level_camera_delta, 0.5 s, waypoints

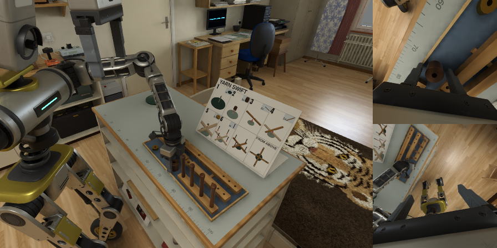R -155 131 419, 0 100 0, -8 0 -100, 110. L -53 632 619, 0 100 -1, 49 0 87, 58. Base. Camera 661, 0 57 82, 100 0 0

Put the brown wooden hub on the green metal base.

R500500500 L500500500501500500442 B500500500
